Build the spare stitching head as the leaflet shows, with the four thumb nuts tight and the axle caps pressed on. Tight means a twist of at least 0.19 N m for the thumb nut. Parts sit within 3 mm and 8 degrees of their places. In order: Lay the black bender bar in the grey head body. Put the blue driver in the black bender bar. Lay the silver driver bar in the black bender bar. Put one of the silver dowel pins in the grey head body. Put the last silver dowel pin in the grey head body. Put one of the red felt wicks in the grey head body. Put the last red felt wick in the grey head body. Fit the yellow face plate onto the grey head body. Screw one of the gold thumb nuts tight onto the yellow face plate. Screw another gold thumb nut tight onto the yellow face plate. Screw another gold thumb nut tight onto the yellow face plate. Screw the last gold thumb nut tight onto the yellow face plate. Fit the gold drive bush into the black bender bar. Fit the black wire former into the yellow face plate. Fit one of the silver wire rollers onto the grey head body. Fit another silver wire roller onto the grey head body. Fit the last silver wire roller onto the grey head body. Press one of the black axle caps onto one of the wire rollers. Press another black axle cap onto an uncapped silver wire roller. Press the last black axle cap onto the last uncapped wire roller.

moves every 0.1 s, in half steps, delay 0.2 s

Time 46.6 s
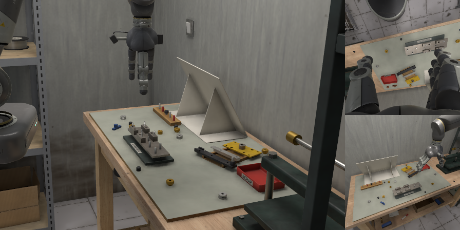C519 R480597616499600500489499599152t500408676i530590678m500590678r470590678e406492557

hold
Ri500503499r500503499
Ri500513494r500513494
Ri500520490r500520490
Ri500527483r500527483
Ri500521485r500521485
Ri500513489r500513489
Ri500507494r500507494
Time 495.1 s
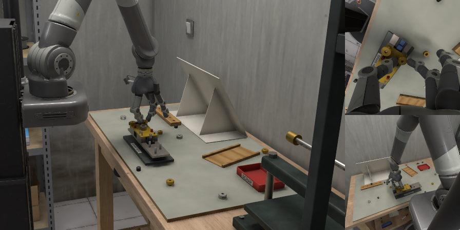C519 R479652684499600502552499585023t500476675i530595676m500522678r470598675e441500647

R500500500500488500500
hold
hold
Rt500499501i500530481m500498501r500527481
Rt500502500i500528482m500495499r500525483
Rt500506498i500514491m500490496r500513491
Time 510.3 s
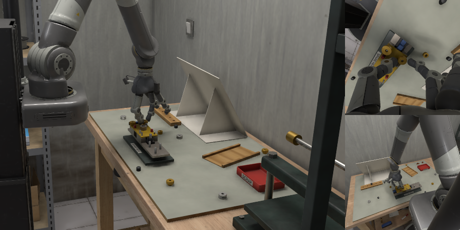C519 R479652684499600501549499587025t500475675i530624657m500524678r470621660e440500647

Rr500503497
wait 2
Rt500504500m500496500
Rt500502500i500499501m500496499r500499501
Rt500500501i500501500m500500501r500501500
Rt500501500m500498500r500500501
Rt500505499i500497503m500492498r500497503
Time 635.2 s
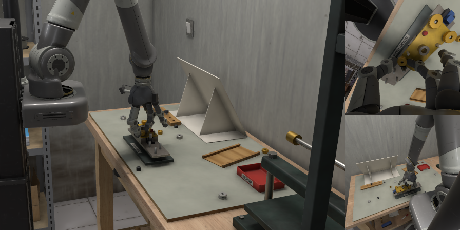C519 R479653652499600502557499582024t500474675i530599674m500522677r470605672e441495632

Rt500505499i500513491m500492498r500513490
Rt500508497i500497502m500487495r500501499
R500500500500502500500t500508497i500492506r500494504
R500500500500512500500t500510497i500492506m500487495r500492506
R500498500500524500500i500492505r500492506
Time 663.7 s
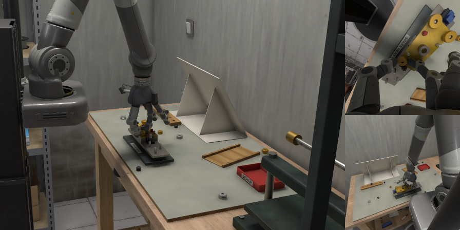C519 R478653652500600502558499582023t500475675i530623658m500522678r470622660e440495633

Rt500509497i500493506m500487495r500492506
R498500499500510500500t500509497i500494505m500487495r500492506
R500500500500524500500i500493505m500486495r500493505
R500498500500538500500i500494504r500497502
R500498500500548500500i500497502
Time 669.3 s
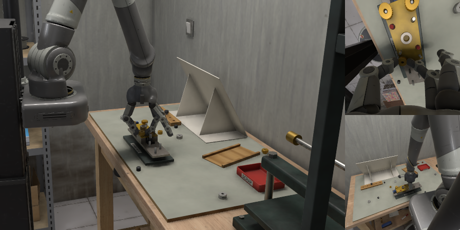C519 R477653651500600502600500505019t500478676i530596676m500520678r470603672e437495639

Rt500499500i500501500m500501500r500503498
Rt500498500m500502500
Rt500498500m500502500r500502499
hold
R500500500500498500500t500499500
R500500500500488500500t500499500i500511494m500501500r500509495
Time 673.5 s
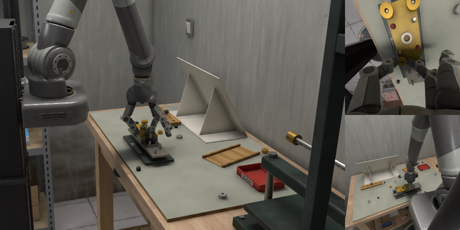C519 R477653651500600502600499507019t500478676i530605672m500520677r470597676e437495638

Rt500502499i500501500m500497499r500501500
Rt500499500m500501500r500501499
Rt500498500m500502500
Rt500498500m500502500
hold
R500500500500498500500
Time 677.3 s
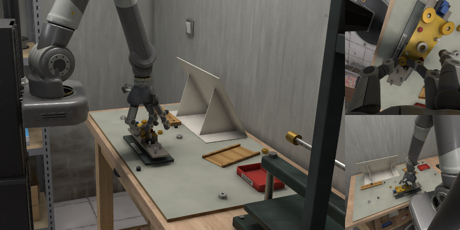C519 R478653652500600502572499570017t500478675i530598675m500519677r470599675e440495634

R500498500500510500500
R500500500500510500500
R500500500500508500500
R500498500500506500500
R500498500500504500500
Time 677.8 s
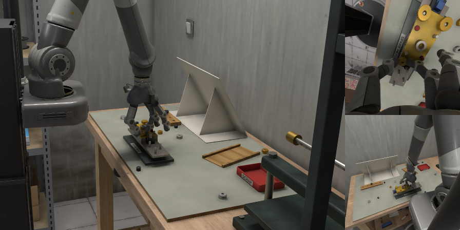C519 R478653652500600502577499564017t500479675i530596676m500519677r470595676e440495634

R500500500500504500500
R500500500500504500500
R500498500500504500500
R500498500500504500500
R500500500500504500500
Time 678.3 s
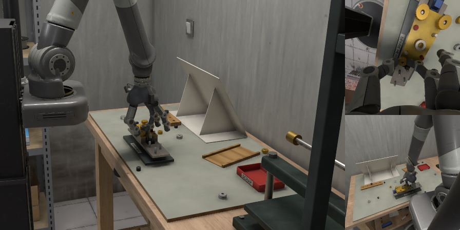C519 R478653652500600502579499561017t500479675i530596676m500519677r470595676e440495634

R500500500500504500500
R500498500500504500500
R500498500500504500500
R500500500500504500500
R500500500500504500500
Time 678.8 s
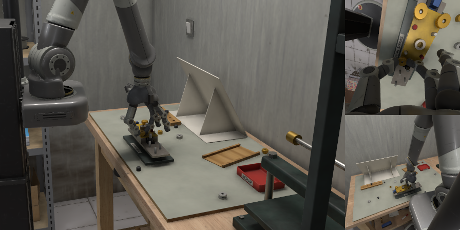C519 R478653652500600502581499559017t500479675i530596676m500519677r470595676e440495634

R500498500500506500500
hold
R500500500500504500500
R500498500500504500500
R500498500500504500500
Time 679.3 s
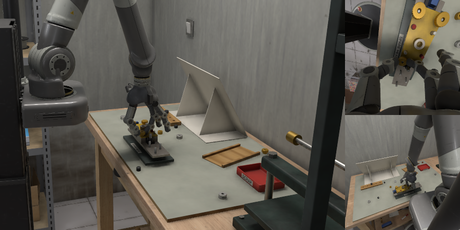C519 R478653652500600502582499557017t500479675i530596676m500519677r470595676e440495634

R500500500500506500500
R500498500499508502500
R500498500499510502500
R500500500500510500500
R500498500500510500500
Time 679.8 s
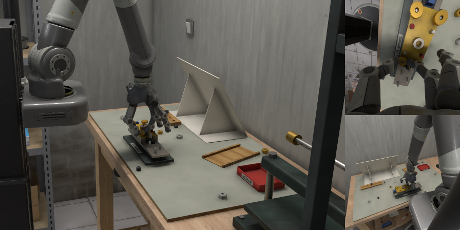C519 R478653651500600502585499552017t500479675i530596676m500519677r470595676e440495635

R500498500500510500500
R500500500500510500500
hold
R500498500500504500500
R500498500500504500500
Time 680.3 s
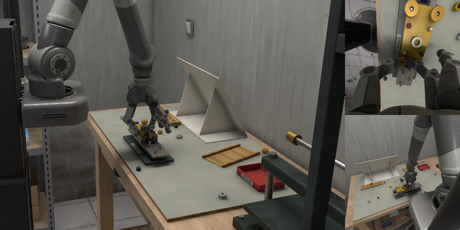C519 R478653651500600502589499546017t500479675i530596676m500519677r470595676e439495635

R500500500500506500500
hold
R500498500500504500500
R500498500500504500500
R500500500500504500500
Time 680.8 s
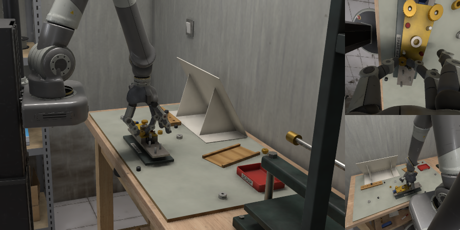C519 R478653651500600502590499543017t500479675i530596676m500519677r470595676e439495635

R500500500500506500500
hold
R500498500500504500500
R500498500500506500500
R500500500500510500500
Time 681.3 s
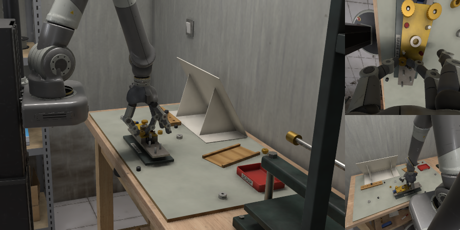C519 R478653651500600502591499541017t500479675i530596676m500519677r470595676e439495636

R500498500500510500500
R500498500499510502500
R500500500499512502500
R500498500500512500500
R500498500500508500500
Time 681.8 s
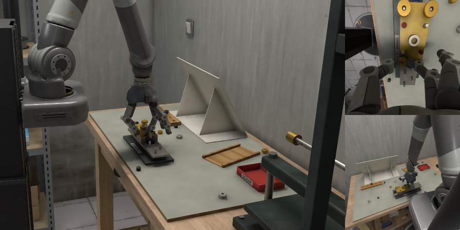C519 R478653651500600502594499533017t500479675i530596676m500519677r470595676e439495636

R500500500500506500500
R501500498500506500500
R500500500500498500500
hold
hold
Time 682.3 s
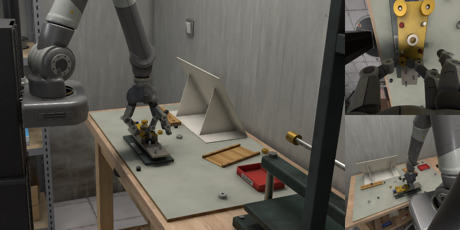C519 R478653651500600502595499531017t500479675i530596676m500519677r470595676e439495636

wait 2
Rt500519492i500499500m500472487
Rt500506498m500491497
Rt500499500i500501500m500501500
Rt500498500i500501500m500502500
R500500500500502500500t500497500m500503500
hold
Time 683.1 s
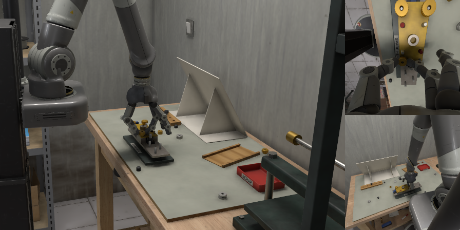C519 R478653651500600502595499531020t500477675i530595676m500521677r470595676e439495636

Rt500498500i500502499r500502499
Ri500507497r500507497
R500498500t500498500i500517490m500501500r500518491
R500492500i500516490m500502500r500520488
R501484498i500516489r500516489
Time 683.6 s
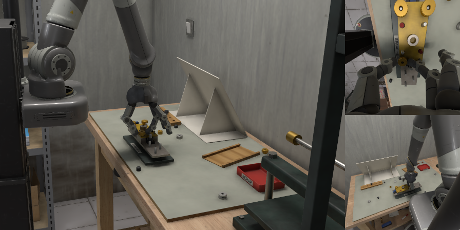C519 R478653651500600502595499530026t500474676i530604672m500524677r470604672e439495636

R500472497i500513490r500512491
R503460500500498500500i500510492r500508493
R515456497500492500500r500505496
R529460492497484500500
R541478489497478500500r500504496
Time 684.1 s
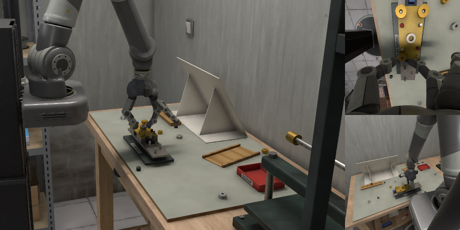C519 R479644651501600502594499533029t500473676i530623658m500525677r470622660e432491631

R549494490498474499500i500501499r500502498
R553502488498472499500r500502498
R551502487497472500500r500503497
R551502487498472499500
R551504487500472497500
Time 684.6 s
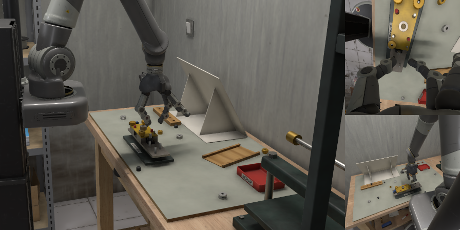C519 R491642648500600501585499553029t500473676i530624657m500525677r470622659e435492630

R550504486498472499500
R550502486498474499500
R550504488500474497500
R550504488500472497500
R550504486500472497500
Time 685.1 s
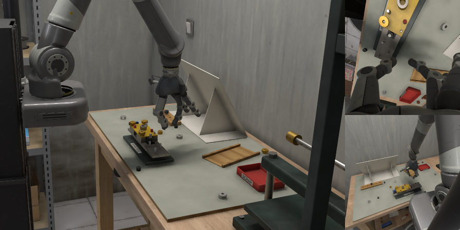C519 R506643645501600500567499574029t500473676i530625657m500525677r470622659e444496630

R550504486500474497500
R550502486500474497500
R551502487500472497500
R548502487500472497500
R550502486500472497500
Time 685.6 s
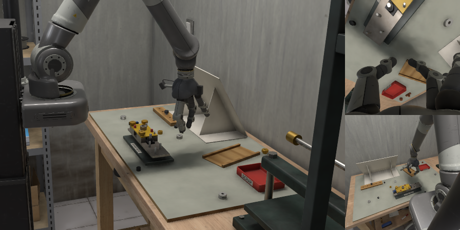C519 R520643642503600500545499589029t500473676i530625657m500525677r470622659e453499628

R551504487500472497500
R550506488500474497500
R550504488500474497500
R550502486500472497500
R551502487500472497500
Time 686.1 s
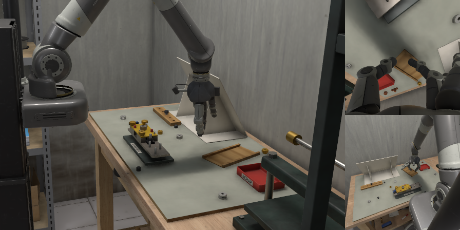C519 R534645640505600501519499598029t500473676i530625657m500525677r470622659e461504625

R553506488500474497500
R557508496501474498500
R562510503500476497500e535532497
R566512514500482497500e538536507
R567514525501486496500e539540508
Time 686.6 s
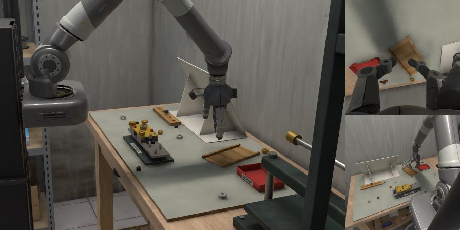C519 R551646638506600502490499599029t500473676i530625657m500525677r470622659e472512620

R571516530501486496500
R571516530501486496500
R571516530501486496500
R571516533501486496500
R572518531501488496500
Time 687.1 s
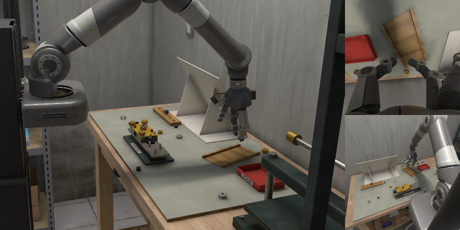C519 R568650645508600503477499597029t500473676i530625657m500525677r470622659e482523622

R570522527501488496500
R565528524502490497500
R557532522502492497500
R544536519
R530534513
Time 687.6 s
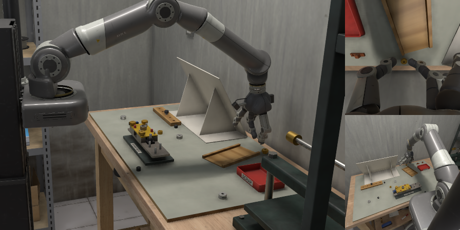C519 R588658654509599505466498594029t500473676i530625657m500525677r470622659e495546626

R519524508
R510512503
R504504501
hold
hold
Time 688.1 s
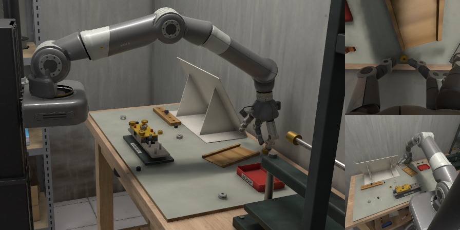C519 R593663656510599505465498594029t500473676i530625657m500525677r470622659e498555628

Rt500498500m500502500
R500502503t500496500m500504500
R502504504t500496500
R503506505
R505506507
R504506508
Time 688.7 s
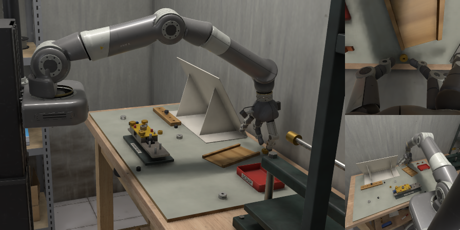C519 R594664657510599506465498594036t500469676i530625657m500529677r470622659e498556628

R502506507
R502508504
R500510503
R500512500
R500510500
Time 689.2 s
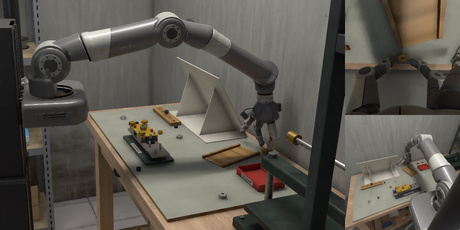C519 R595666658510599505465498594037t500469676i530625657m500529678r470622659e499559629

R500508500
R502508501
R500506500
R500504500
R500502500
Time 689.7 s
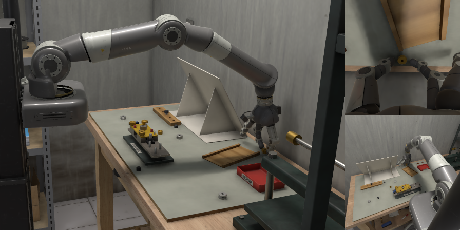C519 R595669658510599505465498594037t500469676i530625657m500529678r470622659e499560629

R500502500
R500502500
R500502500
hold
hold
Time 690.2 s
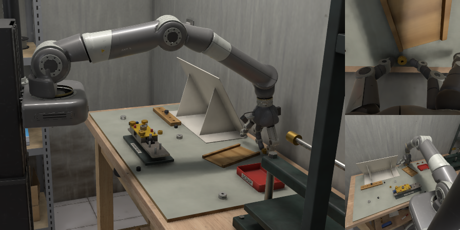C519 R595669658510599506465498594037t500469676i530625657m500529678r470622659e499561629

Rt500505500m500496500r500502498
Rt500508500m500493500
R498500499t500503499i500499501m500496499r500502498
Rt500506498i500494505m500491497r500499501
Rt500509497i500493506m500486496r500495504
Ri500492506m500488497r500492506
Ri500492506r500492506
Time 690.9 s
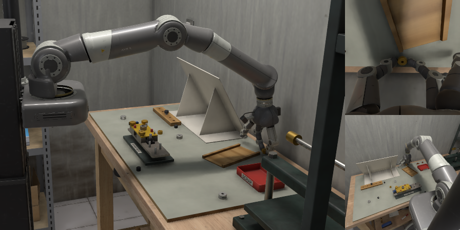C519 R595670658510599505465498594022t500475675i530621660m500521676r470620661e499561629

Rt500508498i500492506m500490497r500492506
Ri500492505r500492505
Ri500492505r500495503
Ri500492505
Ri500492505m500489496r500495502
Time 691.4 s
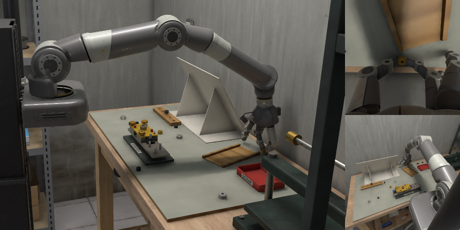C519 R595669658510599505465498594019t500477674i530610668m500520676r470609670e499561629

Ri500492504r500495503
Rt500507498i500493504r500494503
Ri500494503r500494503
hold
R499494502
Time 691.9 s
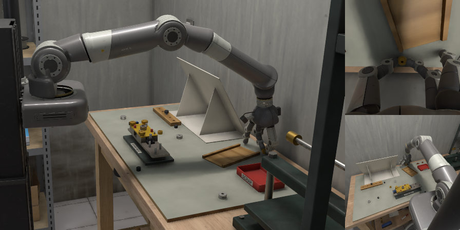C519 R595669658510599506465498594019t500477675i530598675m500520676r470600674e499561629

R497486500r500497501
R497470498
R491458495
R479452491500504500500
R463452486500506500500
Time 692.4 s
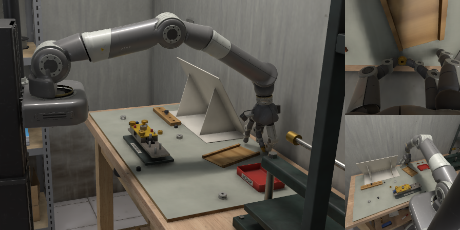C519 R594665658510599506465498594019t500477675i530595676m500520676r470595676e498555628

R449460478500508500500
R440470473499512502500
R437478473499512502500
R436480475499512502500
R435480472500512503500
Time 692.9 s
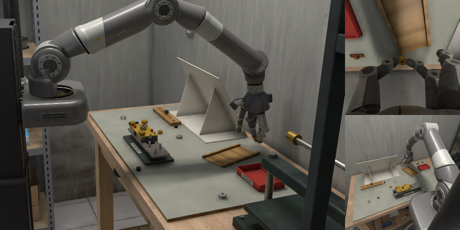C519 R583655653511599505472499596019t500477675i530595676m500520676r470595676e491538626

R435478472500512503500
R435480472499512502500e460448499
R437480473499512502500e459450501
R436480475500512503500
R436480475500514503500
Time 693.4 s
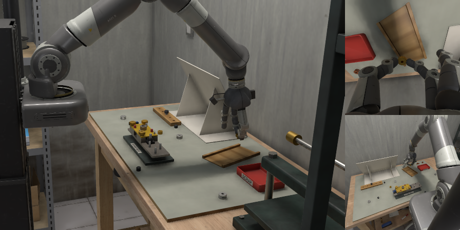C519 R563649645512599503484499599019t500477675i530595676m500520676r470595676e478518623

R438482482499516502500
R439486493499518502500
R442492505499520502500
R446496514499522502500
R448496518499524502500
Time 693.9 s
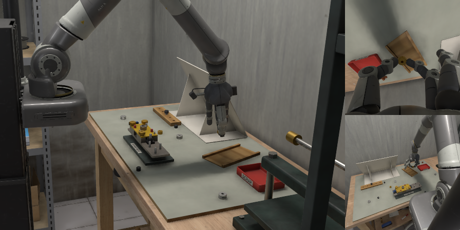C519 R546644640512599502500498600019t500477675i530595676m500520676r470595676e466507623

R451496520500524500500
R452496519502524501500
R451496517500524503500
R450498519499524502500
R450498522499524502500
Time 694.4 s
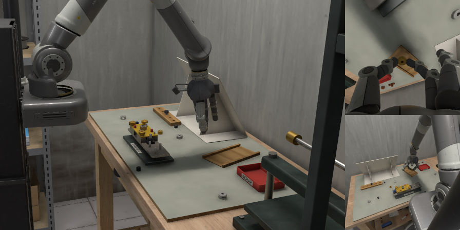C519 R532643644512599499523498597019t500477675i530595676m500520676r470595676e457502629

R450498519499524502500
R450498519499524502500
R450498519499524502500
R451496517500524500500
R451496517500524500500
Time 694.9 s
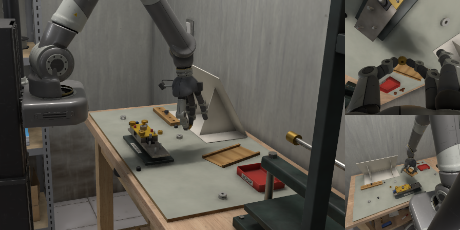C519 R518643649510599496546499589019t500477675i530595676m500520676r470595676e448498635

R451496517500524503500
R450498519500524503500
R452498519500524500500
R451498520499524502500
R451498520499524502500
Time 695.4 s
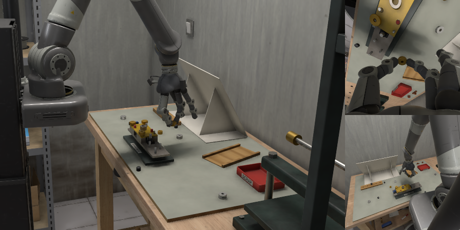C519 R504642653509599494566499575019t500477675i530595676m500520676r470595676e439495637

R452502519500524500500
R458508515500520500500
R471522511499514502500
R485530506
R493526502502502501500
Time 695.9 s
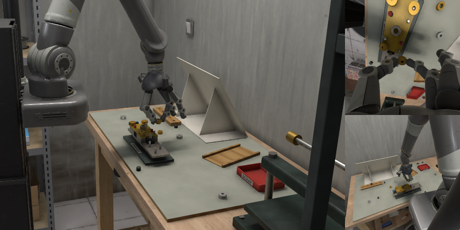C519 R491643658507599492580499560019t500477675i530595676m500520676r470595676e435495641

R497516500
hold
hold
hold
hold
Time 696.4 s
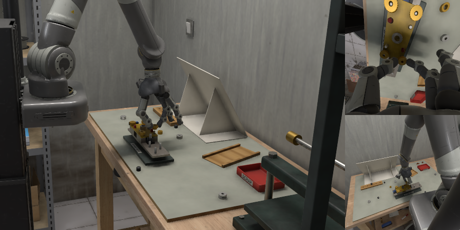C519 R490648658506599492582499558019t500477675i530595676m500520676r470595676e437497643

R500500497
R499502494
R501502493
R499502492
R498500493
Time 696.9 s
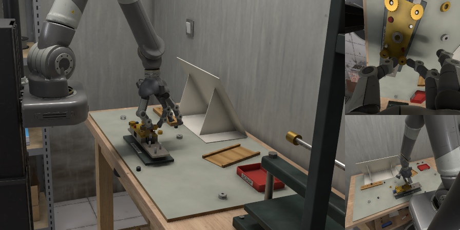C519 R490649657506599492582499558019t500477675i530595676m500520676r470595676e437497643

R500500497
hold
hold
hold
hold
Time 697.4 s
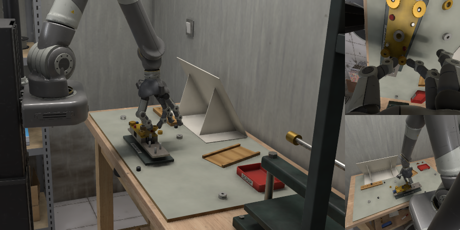C519 R490649656506599492582499558019t500477675i530595676m500520676r470595676e437497643

R500500500
R500502500
R500504500
R498504499
R498504499
R500504500
R500504500
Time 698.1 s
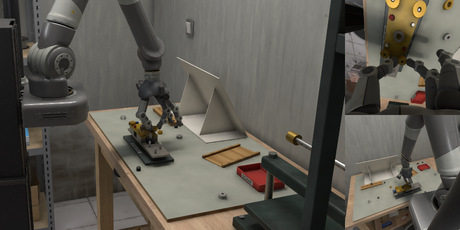C519 R490650656506599492582499558019t500477675i530595676m500520676r470595676e438497643

R500504500
hold
R500502500
R500504500
hold
